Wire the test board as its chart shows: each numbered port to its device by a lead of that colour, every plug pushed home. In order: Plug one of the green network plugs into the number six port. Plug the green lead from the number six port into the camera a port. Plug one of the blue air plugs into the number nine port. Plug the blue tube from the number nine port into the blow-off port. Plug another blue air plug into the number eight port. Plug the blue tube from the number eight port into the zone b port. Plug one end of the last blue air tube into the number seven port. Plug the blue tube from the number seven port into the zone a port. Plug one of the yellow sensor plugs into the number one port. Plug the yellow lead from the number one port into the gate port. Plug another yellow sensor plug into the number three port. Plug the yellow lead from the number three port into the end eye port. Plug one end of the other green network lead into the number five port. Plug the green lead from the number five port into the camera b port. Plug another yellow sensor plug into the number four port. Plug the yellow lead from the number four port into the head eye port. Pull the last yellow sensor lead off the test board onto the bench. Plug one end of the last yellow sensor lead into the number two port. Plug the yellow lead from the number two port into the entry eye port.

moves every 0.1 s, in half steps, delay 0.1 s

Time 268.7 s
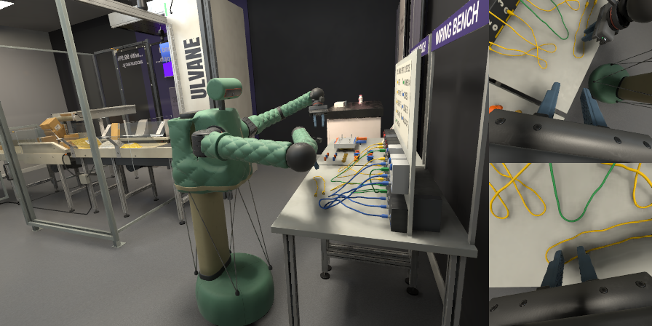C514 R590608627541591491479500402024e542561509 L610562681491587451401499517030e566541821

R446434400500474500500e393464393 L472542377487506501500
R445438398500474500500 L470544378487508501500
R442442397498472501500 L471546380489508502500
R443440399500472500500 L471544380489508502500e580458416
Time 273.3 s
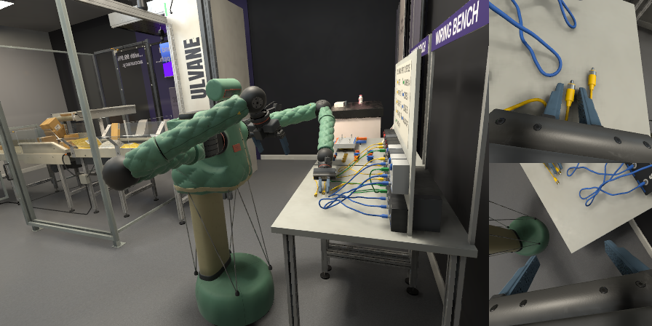C514 R523554503528591532575500433110e391551473 L586627577476567430405500533024e624535727

hold
hold
hold
hold
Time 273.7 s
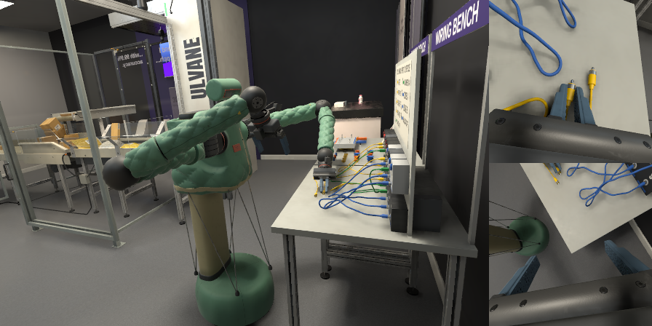C514 R523554503528591531575500434110e391551473 L586628578476567430405500533012e624535727

hold
L498476504
L499450505
L497418506e492468518
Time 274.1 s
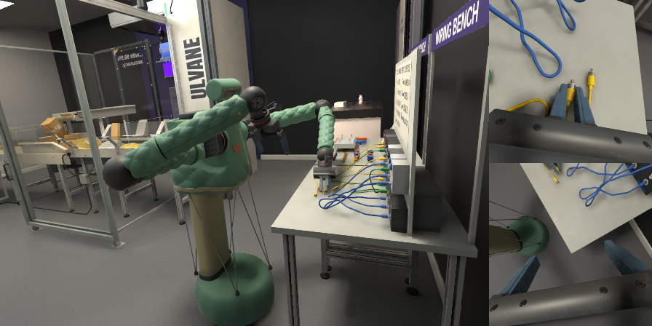C514 R523554503528591532575500434110e391551473 L587623578476567430405500533012e624533729

L494396513e488460528
L497390530e485466553
L511402551500496500500e480480572
L553430562500480500500e474472578
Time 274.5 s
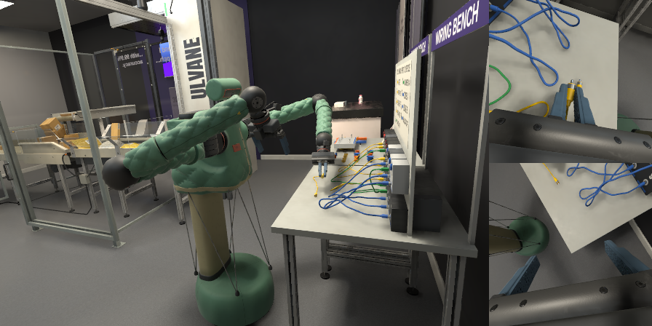C514 R523554503528591532575500434110e391551473 L586605582476567430405500532012e621525736

L593458564500460500500e469456569
L616472559500448500500e468454560
L621474556503442501500
L627472558503440501500
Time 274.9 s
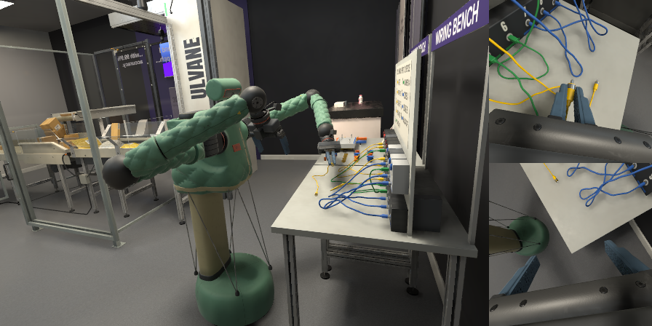C514 R523554504528591531575500433110e391551473 L606596595497567426400500504012e614517752

L625472559502440499500
L626472561502440499500e489518541
L623472563500440500500e491514528
L620472566500440500500e492508518
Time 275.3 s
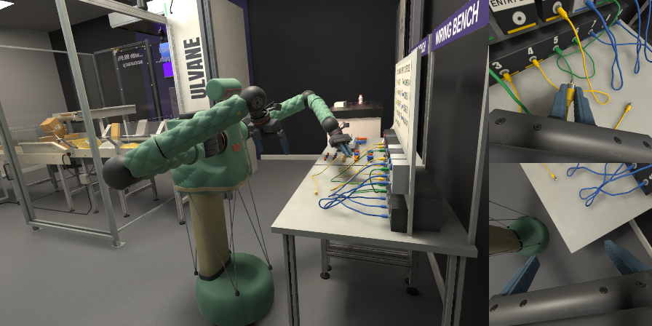C514 R523554504528591531575500433110e391551473 L632590607527568432407499462012e609518764

L617480568502440499500e496510514
L610504570502440499500e505520501
L599536567502440499500e515530486
L579576548502438499500e531540458
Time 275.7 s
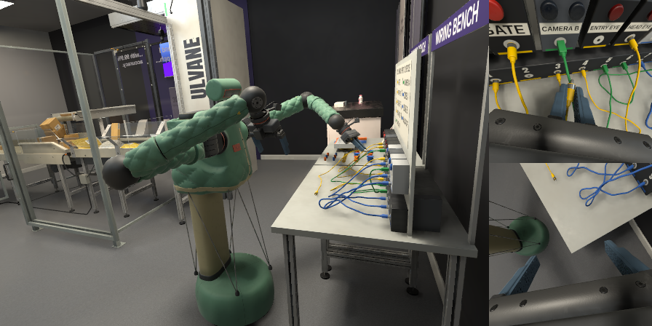C514 R523554503528591532575500433110e391551473 L655589620552569450431499428012e608520770

L555606526502442499500e544550433
L531608505502460499500e542550434
L521600500500480500500e532548449
L517574506
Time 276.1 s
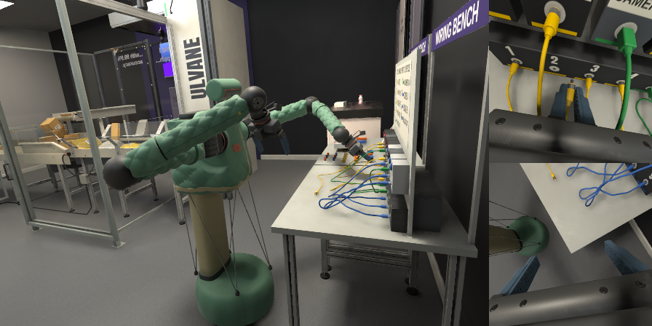C514 R523554503528591532575500434110e391551473 L667612625566569471460500408012e615531759

L518548515499498498500
L520528523
L521516525500500500500
L520510523
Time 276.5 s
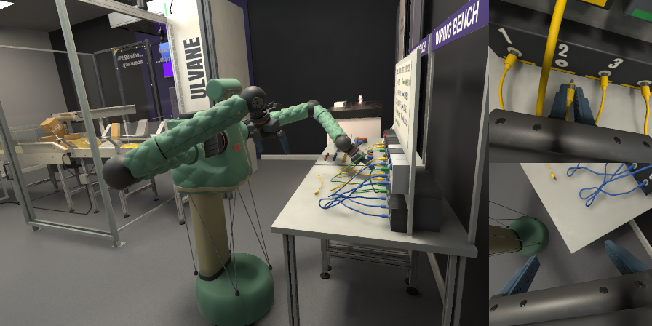C514 R523554504528591531575500434110e391551473 L671619628567569471461500408012e616536760

L517506520e499502503
L513502518
L508498514
hold
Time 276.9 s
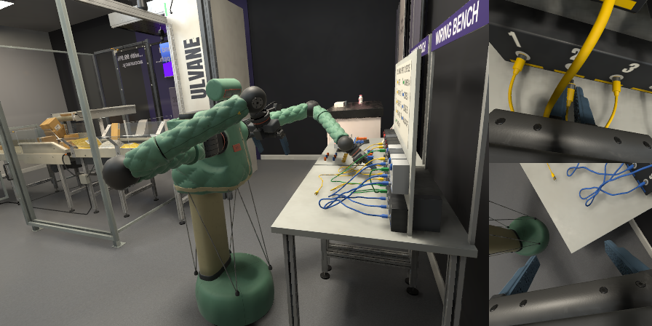C514 R523554503528591532575500433110e391551473 L674621631566569471461500408012e615536763

hold
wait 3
L501498502
hold
hold
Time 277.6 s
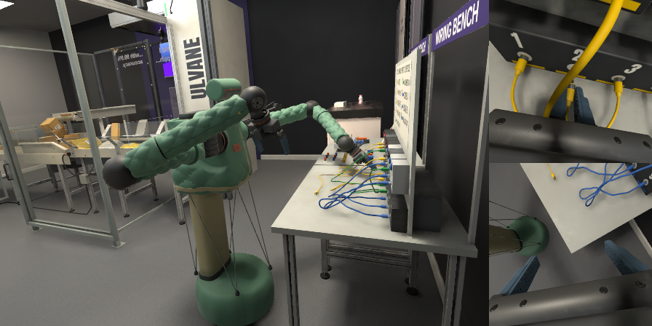C514 R523554503528591532575500434110e391551473 L674620632566569471461500408012e614536763

hold
L509498499501500502500
L520498495502500503500
L521498492500502504500
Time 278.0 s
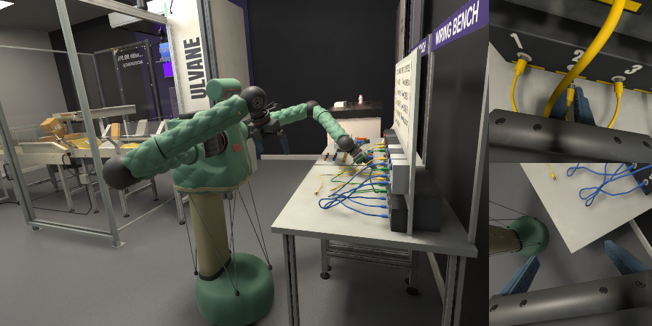C514 R523554503528591531575500434110e391551473 L675621631566569472461500408012e615536763

L518498494
L515496498500500500500
L511496498e508496479
L508496498
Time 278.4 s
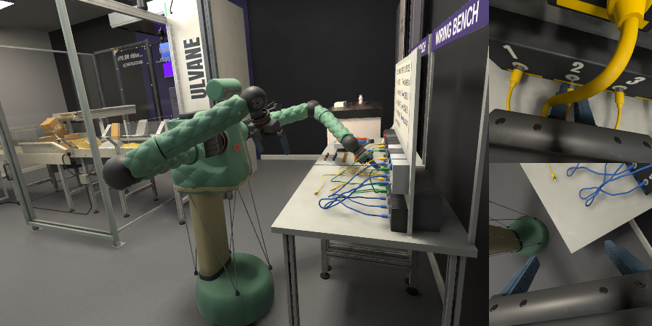C514 R523554503528591532575500434110e391551473 L680621630565571472460500408012e615536760

L508496498
L511498496
L514498496
L516498495499500498500
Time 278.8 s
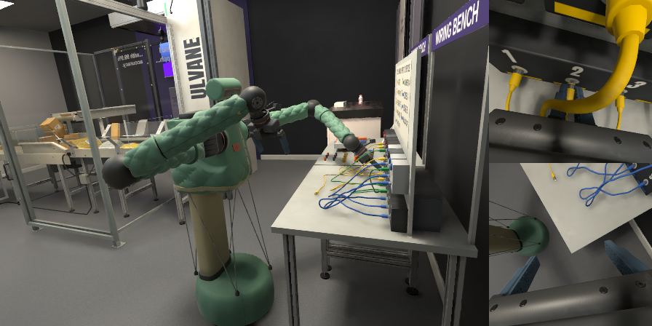C514 R523554503528591531575500434110e391551473 L681621629565571472460500408012e616535759

L518498494498500497500
L516498495
hold
L504498500499500498500
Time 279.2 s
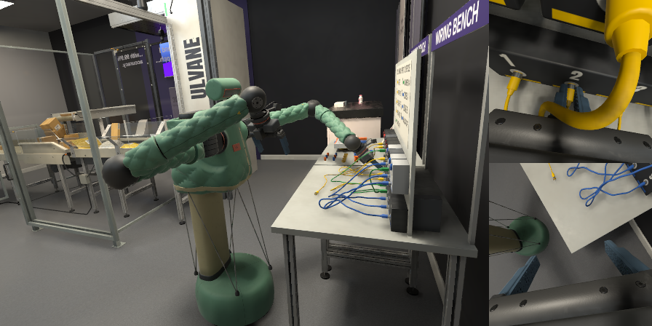C514 R523554504528591532575500434110e391551473 L682621629565571472460500408012e616535758

L499496503500500500500
L497496502
hold
hold
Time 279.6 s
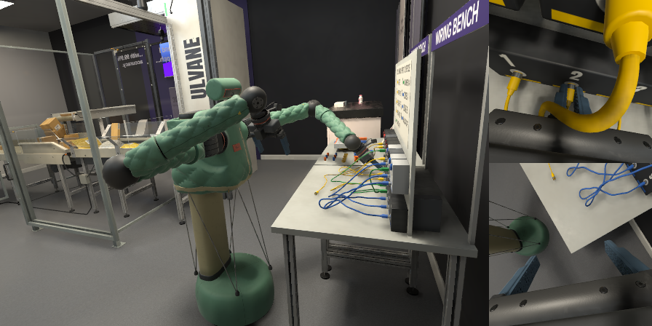C514 R523554503528591532575500433110e391551473 L682621629565571472461500408012e616535758

L498498501500502500511
hold
hold
hold
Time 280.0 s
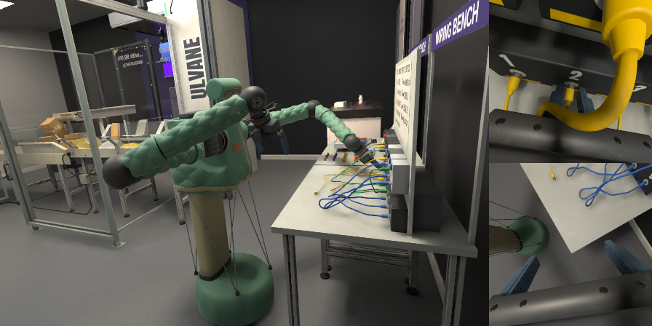C514 R523554503528591531575500433110e391551473 L682621628565571472460501408023e616535758

L498496504
L491486508500498500500
L483474510e497486499
L468462505e496480500
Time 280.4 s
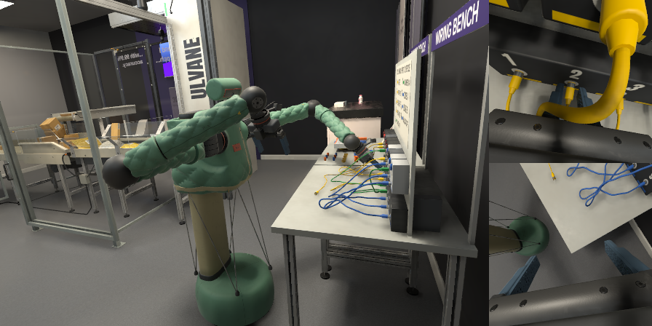C514 R523554503528591532575500434110e391551473 L681619629565571473461501408023e616535759

L458454495e497476495
L447444480
L447434473
L453418479e497462488
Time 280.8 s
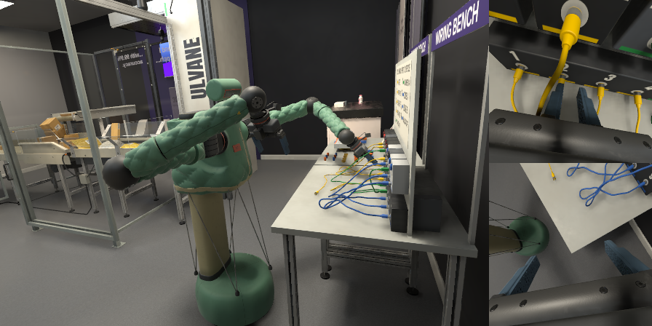C514 R523554503528591531575500433110e391552473 L672609627565571473461501408023e614530760

L462404490e491454496
L450402497498504501500e485454506
L426412492499510503500e484460509
L410436476502530503500e487470510
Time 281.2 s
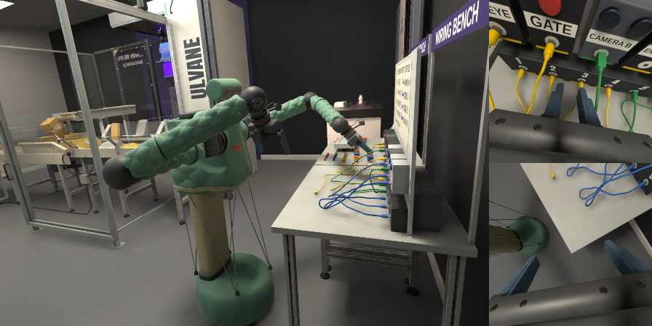C514 R523554503528591532575500434110e391551473 L659589624564571470458500409023e611519762

L400464459503548505500e491482505
L396488450503558505500e497492499
L396502445503560505500e504496491
L396512445505562504500e508496479
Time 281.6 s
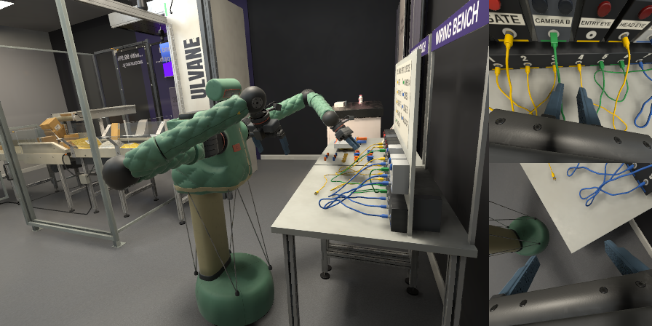C514 R523554503528591532575500433110e391551473 L638585613547574451427500431023e609516764

L397518442505562504500e513496467
L397526442504560502500e518498459
L397530442504562502500e522500450
L400536445505562504500e525502439
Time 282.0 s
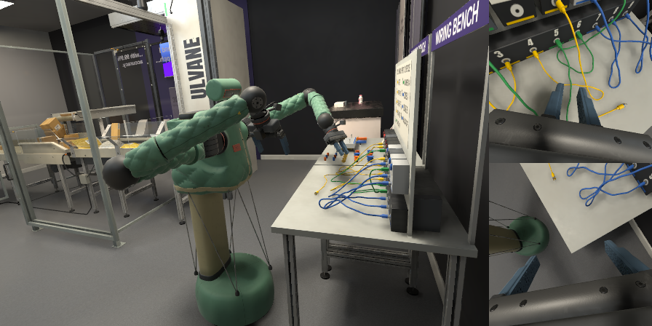C514 R523554503528591532575500433110e391551473 L620589603525576440407501463023e611514759

L401540447505562504500e527508431
L405544449505560501500e530520425
L408548450504560500500e534534420
L409554451504562500500e536550412
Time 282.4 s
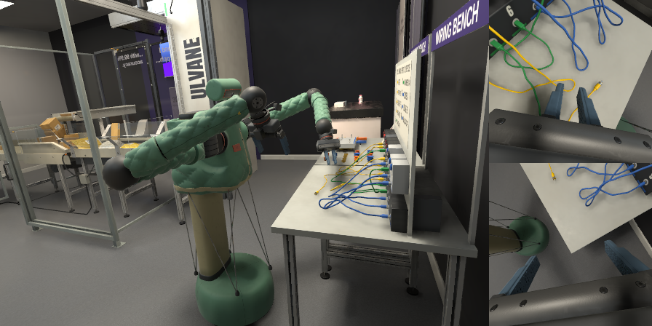C514 R523554503528591531575500434110e391551473 L600597591497579439400501505023e615515747

L413556454504560500500e536560412
L422560462504556500500e533570418
L435558468503550498500e527570424
L454552481502532499500e518556441
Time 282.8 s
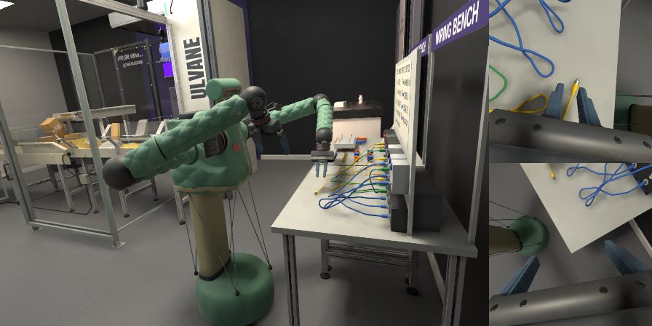C514 R523554503528591532575500434110e391551473 L583610582474582448411500545023e622525730

L470544488500514500500e512540458
L486524496500504500500e506520475
hold
hold
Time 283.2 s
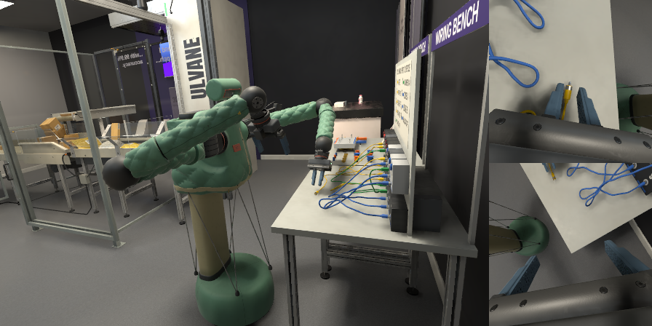C514 R523554503528591531575500434110e391551473 L578618579468582452416500555023e624532722

hold
L498522501
L497544499
L498548501
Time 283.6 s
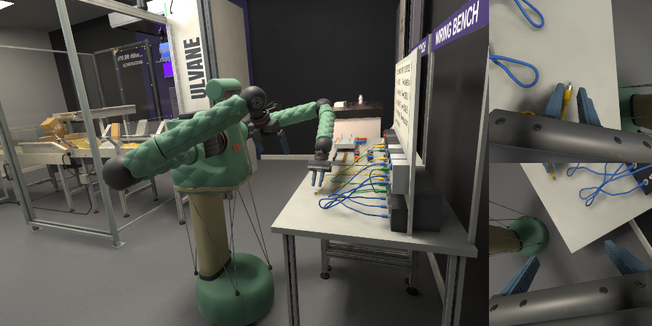C514 R522554503528591531575500433110e391551473 L578621579468582452416500555023e625533722

L499532503e505520488
L498520504
L497510502
hold
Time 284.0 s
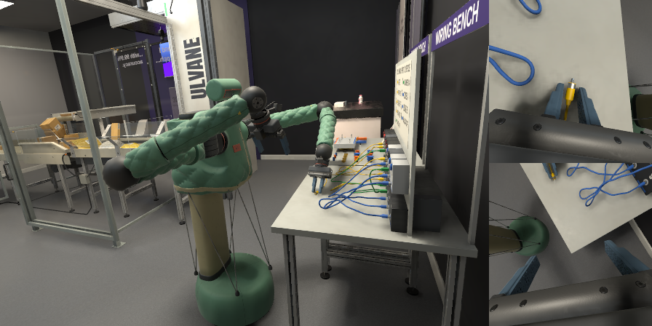C514 R523554503528591531575500434110e391552473 L578628579468582452416500555023e625537720

hold
L501496502500500500476
hold
L499498503
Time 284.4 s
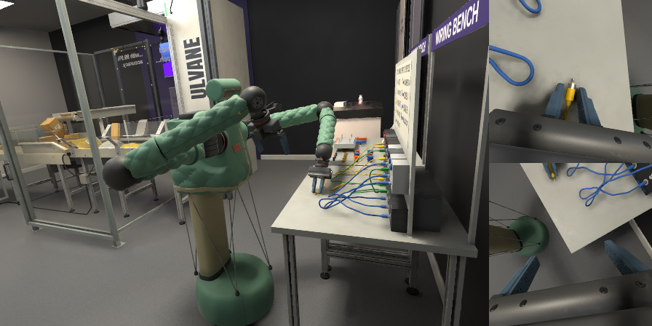C514 R523554503528591532575500434110e391552473 L578628579468582452416500555023e625537719

hold
hold
hold
L507478505
L519456505500496500500
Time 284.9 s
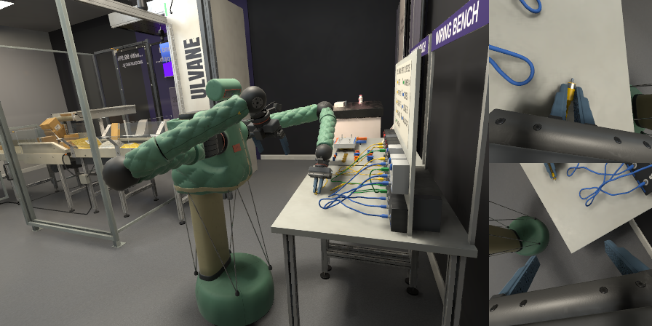C514 R523554503528591532575500433110e391552473 L578628579468582452416500555012e625537720

L535442505500480500500e493462516
L545444506500462500500e489438516
L558440508499448498500
L567442512500444500500
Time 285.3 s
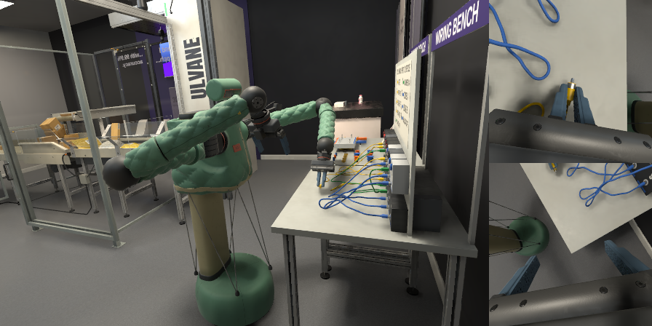C514 R523554503528591532575500434110e391551473 L586617580478582447408500538012e623525725

L574446515500442500500
L579452516500442500500e484450512
L582454517500440500500
L580458518502442499500
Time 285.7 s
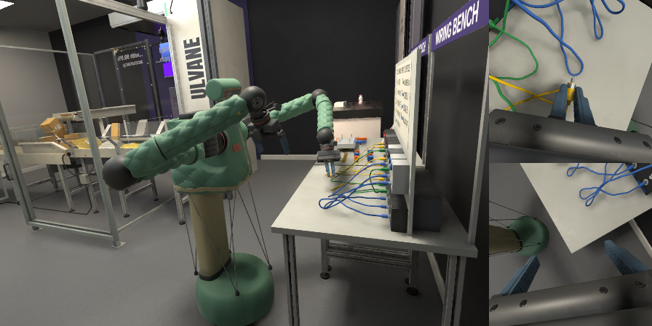C514 R523554503528591532575500433110e391551473 L602606582501582443400499498012e619514731

L583462523502440499500
L582464526500442500500e493484504
L581464531499442498500e493482500
L580464537501440497500e495482499
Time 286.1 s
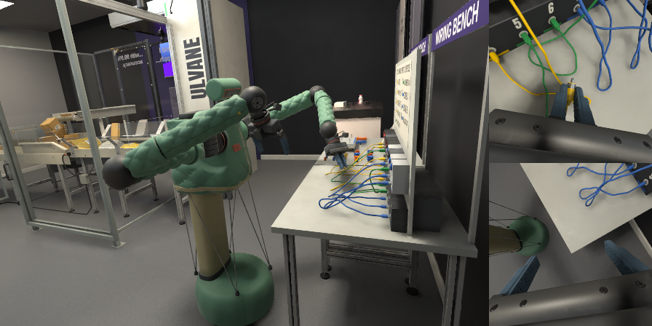C514 R523554503528591532575500433110e391551473 L617600586521582447408499462012e617511733

L576468546502440499500e496486500
L571470549500442500500e495486499
L575466537500440500500e497484483
L578464519500444500500e500482456
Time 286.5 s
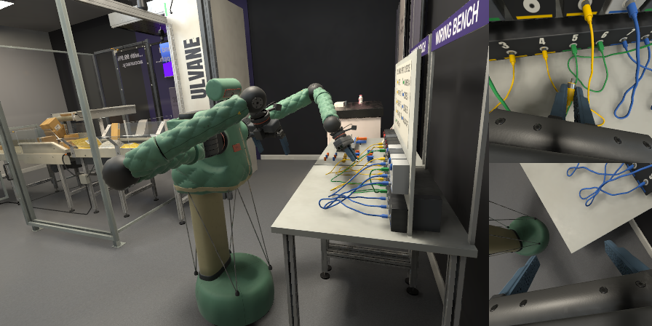C514 R523554503528591532575500434110e391551473 L633593594541582461431500427012e615507736

L579472496502456499500e506488443
L579482481502470499500e509498441
L568494478500484500500e512510449
L550498482e509514464
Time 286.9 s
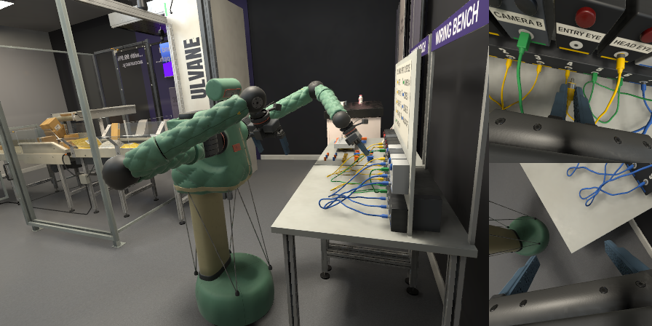C514 R523554503528591532575500433110e391551473 L650588594552582477458500409012e615504728

L526500494
L509498499
hold
hold
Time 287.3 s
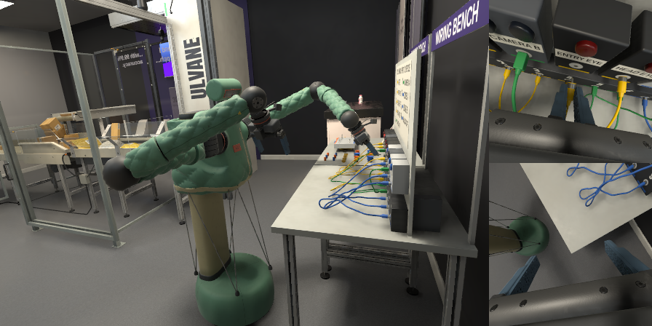C514 R523554504528591531575500434110e391551473 L657588592552582477461500408012e616505725

hold
hold
hold
hold
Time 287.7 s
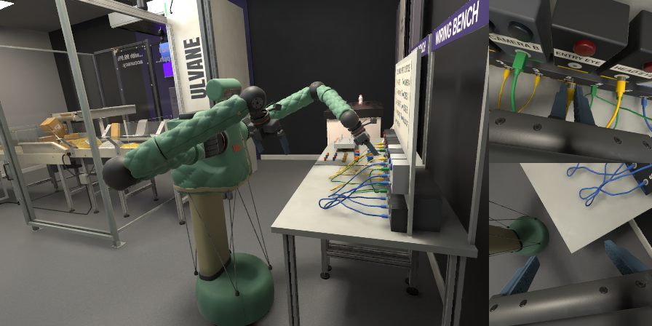C514 R523554503528591532575500433110e391551473 L657588591552582477460500408012e616505725

L509498499
L518498494499500498500
L521498492
L518496494
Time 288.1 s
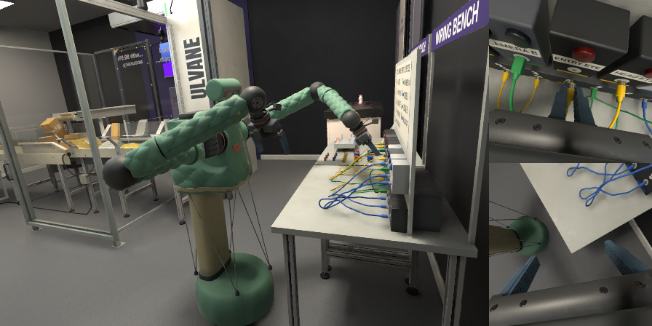C514 R523554503528591531575500433110e391551473 L659589590552582477460500408012e617506724

L514496496
L511496498
L509496499
L508496498499502498500
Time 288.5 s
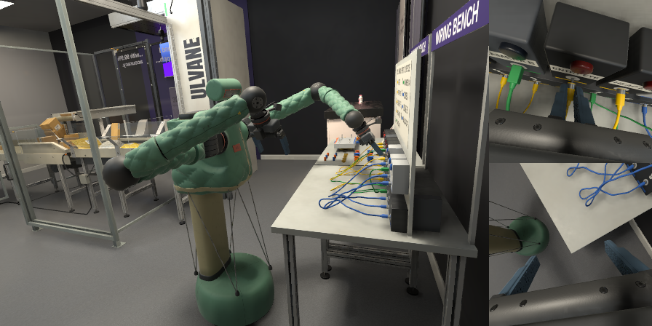C514 R523554503528591531575500434110e391551473 L662589589553582477461500408012e617507723

L511496496
L514496496e504504479
L516496495498500497500
L518496494
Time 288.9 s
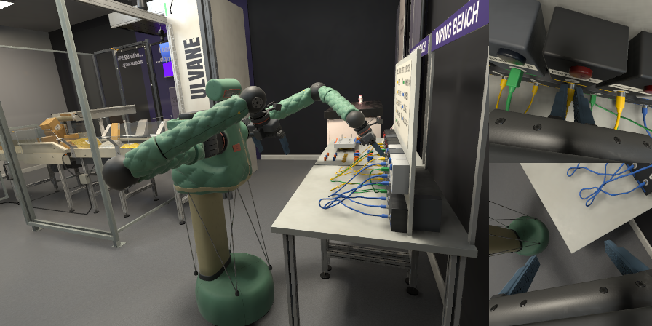C514 R522554504528591531575500434110e391551473 L663589589552582477460500408012e617507722

L513498495
hold
L504498500
L499496503499500498500
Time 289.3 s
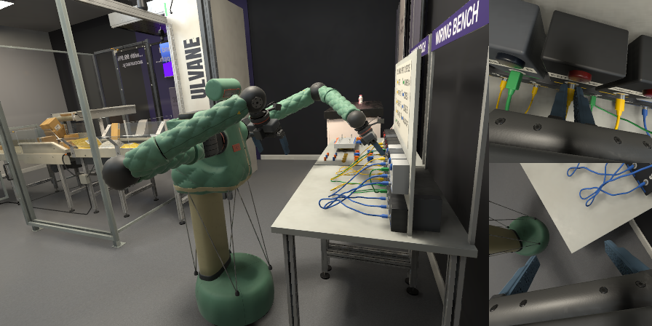C514 R522554504528591531575500434110e391551473 L664588588552582478460500408012e617507721

L497496502
hold
hold
L497496502497502499512
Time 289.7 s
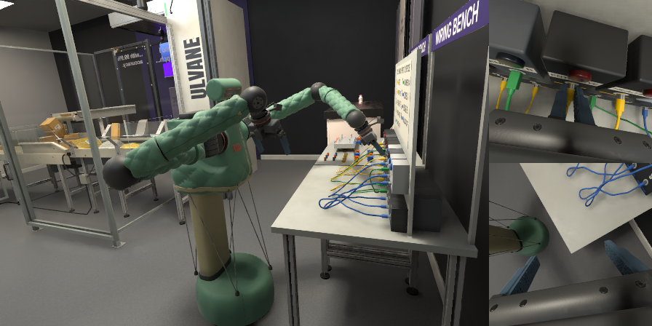C514 R523554503528591532575500433110e391551473 L664588588553582478461500408012e617506721

hold
hold
L499496503500500500500
L498496504
L491484508
